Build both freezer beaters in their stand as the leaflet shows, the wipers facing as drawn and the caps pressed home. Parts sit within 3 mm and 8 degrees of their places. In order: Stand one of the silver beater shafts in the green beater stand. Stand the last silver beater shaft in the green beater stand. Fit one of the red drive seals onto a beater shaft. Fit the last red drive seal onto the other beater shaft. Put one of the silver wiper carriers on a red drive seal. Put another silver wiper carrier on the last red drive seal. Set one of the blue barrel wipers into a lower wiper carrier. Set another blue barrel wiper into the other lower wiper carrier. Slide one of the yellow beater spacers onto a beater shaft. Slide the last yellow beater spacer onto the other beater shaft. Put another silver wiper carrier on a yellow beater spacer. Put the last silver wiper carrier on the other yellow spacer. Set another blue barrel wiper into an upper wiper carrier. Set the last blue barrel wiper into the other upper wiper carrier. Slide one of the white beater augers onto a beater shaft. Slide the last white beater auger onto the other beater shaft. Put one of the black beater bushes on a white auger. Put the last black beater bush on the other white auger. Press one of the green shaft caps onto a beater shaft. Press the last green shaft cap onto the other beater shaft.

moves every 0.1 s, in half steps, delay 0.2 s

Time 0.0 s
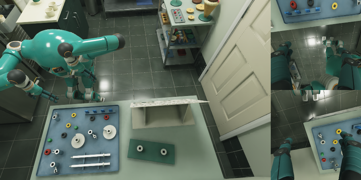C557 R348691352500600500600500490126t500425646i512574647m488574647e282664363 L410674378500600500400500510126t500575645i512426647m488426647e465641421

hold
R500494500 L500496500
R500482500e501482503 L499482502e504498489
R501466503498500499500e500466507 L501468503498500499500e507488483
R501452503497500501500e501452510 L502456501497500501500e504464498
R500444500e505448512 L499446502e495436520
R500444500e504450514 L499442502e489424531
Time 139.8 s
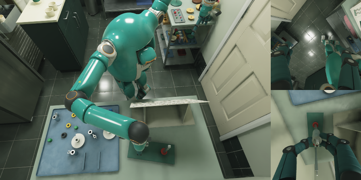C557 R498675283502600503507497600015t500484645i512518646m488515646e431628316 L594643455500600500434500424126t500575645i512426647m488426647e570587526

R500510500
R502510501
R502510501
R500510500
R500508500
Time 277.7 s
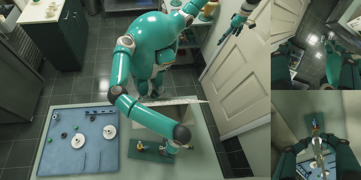C557 R533687280498600497474496403023t500480646i512520647m488520646e474633326 L631643428500600500417500444126t500575645i512426647m488426647e626587503

hold
hold
hold
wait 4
R501484498
R501466498
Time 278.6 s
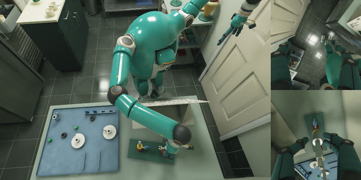C557 R533687280498600497474496403039t500471645i512528647m488528647e474633326 L631643428500600500417500444126t500575645i512426647m488426647e626587503

R502448499
R502434501500502500500
R499420502
R492418506
R469434511
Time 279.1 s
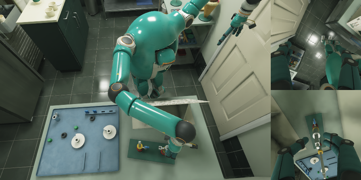C557 R533671280498600497473496404039t500471645i512528647m488528647e476627326 L631643428500600500417500444126t500575645i512426647m488426647e626587503

R447458515
R427478519502502499500
R416492522e411490517
R411496525
R413496525502502499500
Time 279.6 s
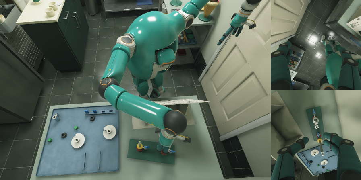C557 R518661285499600497472497404039t500471645i512528647m488528647e461622329 L631643428500600500417500444126t500575645i512426647m488426647e626587503

R413498524
R412500521504502499500
R410498520
R412498521502502499500
R414502522502504501500
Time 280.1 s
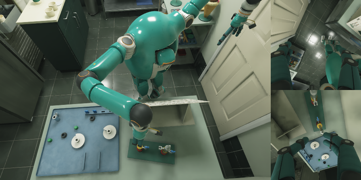C557 R494660291500600499471499404039t500471645i512528647m488528647e438620338 L631643428500600500417500444126t500575645i512426647m488426647e626587503

R413506524502508501500
R415512524502512499500
R415520524500516500500
R415524524500520500500
R417526525500520500500
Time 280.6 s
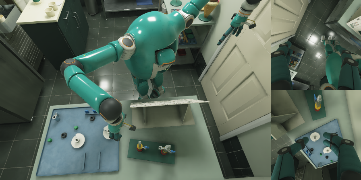C557 R470663297500600500462500407039t500471645i512528647m488528647e421616353 L631643428500600500417500444126t500575645i512426647m488426647e626587503

R417526525500518500500
R417524525500518500500
R419524525500520500500
R419524525502520501500e477486554
R417524525502518501500
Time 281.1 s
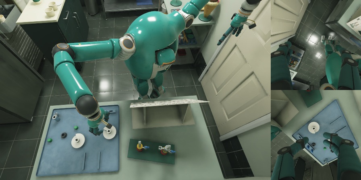C557 R447670304500600499446500416039t500471645i512528647m488528647e411609370 L631643428500600500417500444126t500575645i512426647m488426647e626587503

R418524523500518500500
R415524524500520500500
R413524524500520500500
R413524524499520502500
R418524523499518502500
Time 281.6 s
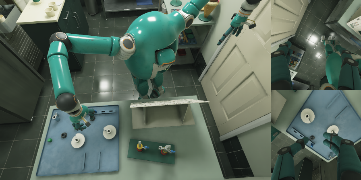C557 R424677311500600500431500427039t500471645i512528647m488528647e407606383 L631643428500600500417500444126t500575645i512426647m488426647e626587503

R417526525500518500500e492500527
R417526525500520500500
R417526525500520500500
R419526525500518500500
R420526523499518502500
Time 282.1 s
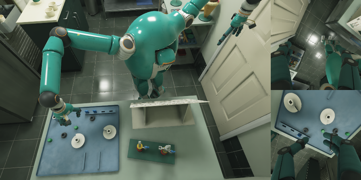C557 R401684318501600500419501441039t500471645i512528647m488528647e406605390 L631643428500600500417500444126t500575645i512426647m488426647e626587503

R420526523499520502500
R418524523500520500500
R419526519500518500500
R420532521499516502500
R424540523499514502500
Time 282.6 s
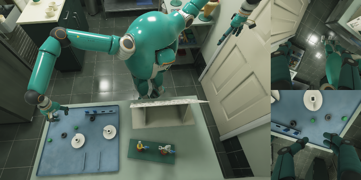C557 R378691324501600500410501457039t500471645i512528647m488528647e405608389 L631643428500600500417500444126t500575645i512426647m488426647e626587503

R428548524500512500500
R432552523500510500500
R441552522499510502500
R453548517499508502500e497536476
R472540510
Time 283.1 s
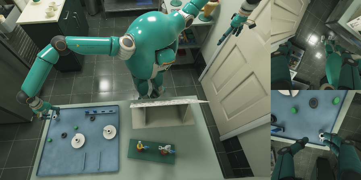C557 R359704330501600500405501467039t500471645i512528647m488528647e404615382 L631643428500600500417500444126t500575645i512426647m488426647e626587503

R491534501e515504459
R498522501
hold
hold
hold
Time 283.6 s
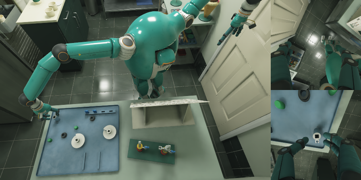C557 R356711331500600500405500469039t500471645i512528647m488528647e405618376 L631643428500600500417500444126t500575645i512426647m488426647e626587503

hold
hold
hold
hold
hold
R502500501
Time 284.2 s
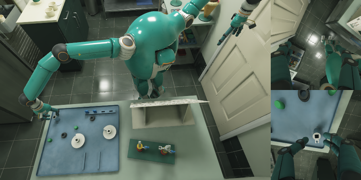C557 R356711332500600500405500469039t500471645i512528647m488528647e405618376 L631643428500600500417500444126t500575645i512426647m488426647e626587503

R504500499 B499499500
R508500500 B498497500
R510502503 B497495500
R514502502 B496493500
R519500500 B495491500
R523500501 B494490500
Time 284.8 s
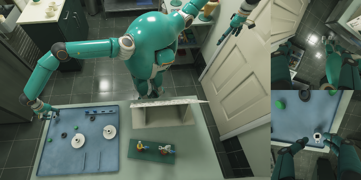C557 R356711332500600500405500469039t500471645i512528647m488528647e403617378 L629643428500600500417500444126t500575645i512426647m488426647e624587503

R524500503 B494489500
R526500504 B493488500
R529500503 B493488500
R531502501 B492487500
R533500502 B492486500
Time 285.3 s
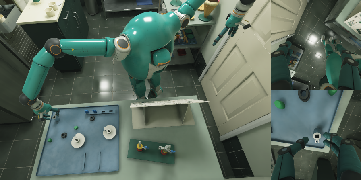C557 R356711332500600500405500469039t500471645i512528647m488528647e395613381 L622643428500600500417500444126t500575645i512426647m488426647e617587502

R530500503 B492486500
R530500503 B493487500
R531500501 B493487500
R529500503 B493488500
R527500502 B493489500
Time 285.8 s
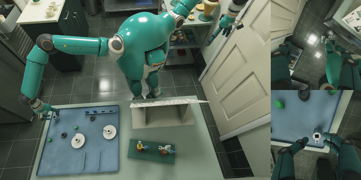C557 R356711332500600500405500469039t500471645i512528647m488528647e387609384 L614643427500600500417500444126t500575645i512426647m488426647e608587502

R525500501 B494490500
R520500502 B494491500
R518500501 B495492500
R514500502 B497493500
R510500501 B498495500
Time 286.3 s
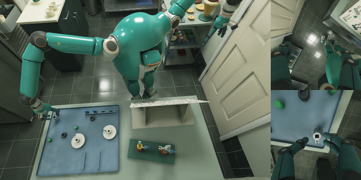C557 R356711332500600500405500469039t500471645i512528647m488528647e382607385 L607643427500600500417500444126t500575645i512426647m488426647e602587501

R506500500
R504498501 B499499501
hold
R500500500
hold
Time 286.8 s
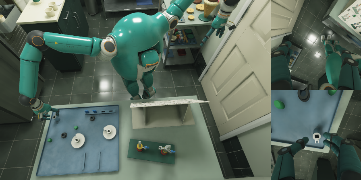C557 R356711331500600500405500469039t500471645i512528647m488528647e380606385 L605643427500600500417500444126t500575645i512426647m488426647e600587501

hold
hold
hold
hold
R500506500
R500512500
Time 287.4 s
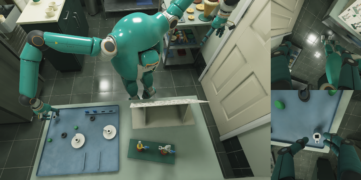C557 R356711331500600500405500469039t500471645i512528647m488528647e380606385 L605643427500600500417500444126t500575645i512426647m488426647e600587501

R499516502
R497516501
R497518501
R500520500
R500518500
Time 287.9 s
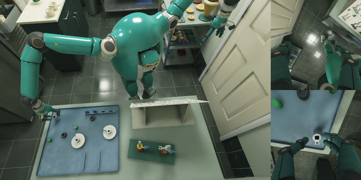C557 R355715332500600500405500469039t500471645i512528647m488528647e380608383 L605643427500600500417500444126t500575645i512426647m488426647e600587501

R500514500
hold
hold
Rt500504500i500495500m500495500
Rt500505500m500494500
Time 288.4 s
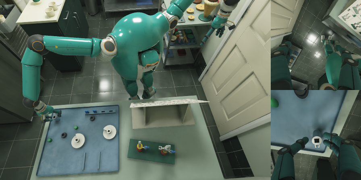C557 R355718332500600500405500469039t500471645i512528647m488528647e380609381 L605643427500600500417500444126t500575645i512426647m488426647e600587501

Ri500495500
Rt500505500i500495500m500494500
Rt500505500i500495500m500494500
Rt500505500i500495500m500494500
Rt500505500i500495500m500494500
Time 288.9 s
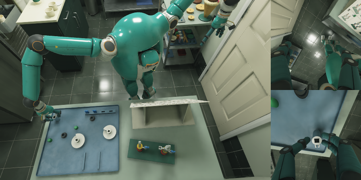C557 R355718332500600500405500469027t500478645i512522647m488521647e380609381 L605643427500600500417500444126t500575645i512426647m488426647e600587501

Rt500505500i500494500m500494500
Rt500503499i500497499m500496499
Rt500512495i500490496m500490496
Rt500520490i500484493m500484492
Rt500523489i500483493m500482492
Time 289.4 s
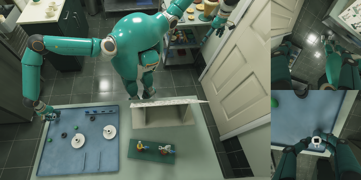C557 R355718332500600500405500469019t500481646i512518647m488517648e380609381 L605643427500600500417500444126t500575645i512426647m488426647e600587501

R500500500t500523489i500482493m500482492
R500496500t500520491i500484494m500484494
R500484500t500515494i500487496m500488496
R500468500
R500448500i500487495m500487495
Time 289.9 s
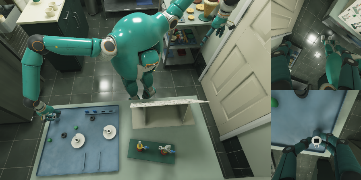C557 R356718332500600500405500469016t500483645i512517646m488515647e380609382 L605643427500600500417500444126t500575645i512426647m488426647e600587501

R503434499t500517493i500486494m500486494
R519432493500496500500t500519492i500484494m500484494
R538440485500490500500t500521490i500483493m500483493
R555450477500486500500t500522489i500482492m500482492
R567456473500482500500t500522490
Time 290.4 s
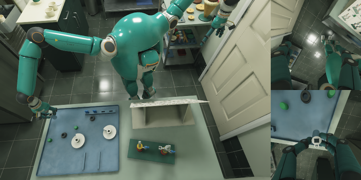C557 R358703331500600499406500466016t500483645i512517647m488515647e381602389 L605643427500600500417500444126t500575645i512426647m488426647e600587501

R572456472500482500500
R572456472503482499500
R572456472503482499500
R572458470500482500500
R572458470500482500500
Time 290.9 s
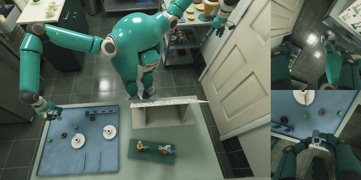C557 R377691323500600500413500451015t500483645i512517646m488515646e384598390 L605643427500600500417500444126t500575645i512426647m488426647e600587501

R574458471501482498500
R574456471501482498500e498510480
R572456472500482500500
R572458472500482500500
R573460472500482500500
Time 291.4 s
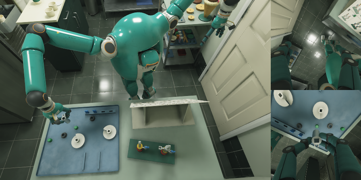C557 R397679315500600500422500437015t500483645i512517646m488515646e384599385 L605643427500600500417500444126t500575645i512426647m488426647e600587501

R572458470500482500500
R570460469501482498500
R573466466501480498500
R574472462500480500500
R578478465499480502500
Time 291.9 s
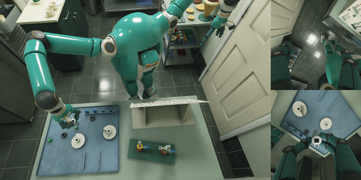C557 R417668307500600500434500424015t500483645i512516646m488515646e386604373 L605643427500600500417500444126t500575645i512426647m488426647e600587501

R579480468497480501500
R579480468498478499500
R577482467500478500500
R580482466500480500500
R580478464497480501500
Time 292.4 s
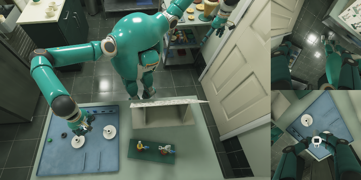C557 R438662298500600499451499413015t500483645i512516646m488515646e393616354 L605643427500600500417500444126t500575645i512426647m488426647e600587501

R580476466497478501500e564530434
R579476468500478500500
R579476468500480500500e575508448
R581478469499480502500e576490459
R580476470497480501500e575476467
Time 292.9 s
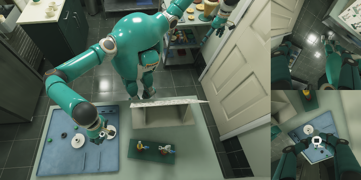C557 R460656288499600499469499405015t500483645i512516646m488515646e411624336 L605643427500600500417500444126t500575645i512426647m488426647e600587501

R580478472497480501500e575474475
R580488479498484499500e571478480
R578500484498490499500
R574512490
R567514494e554500487
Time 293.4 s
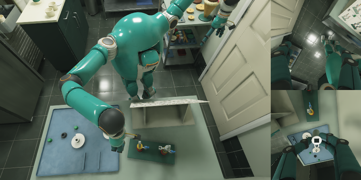C557 R482652281499600498486498401015t500483645i512516646m488515646e432618329 L605643427500600500417500444126t500575645i512426647m488426647e600587501

R553512498
R538506499
R519504500
hold
hold
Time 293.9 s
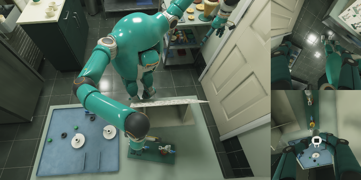C557 R497655280499600498487497401015t500483645i512516646m488515646e442619326 L605643427500600500417500444126t500575645i512426647m488426647e600587501

hold
hold
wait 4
R501498503502502501500
R500498506501504503500
R501498511501504503500
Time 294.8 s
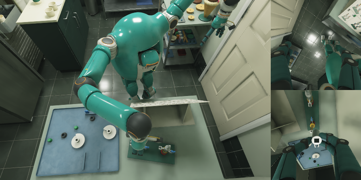C557 R497655280499600498486497401015t500483645i512516646m488515646e442619326 L605643427500600500417500444126t500575645i512426647m488426647e600587501

R500498513
R500498513502502501500
R501500511
R501504509
R501506509
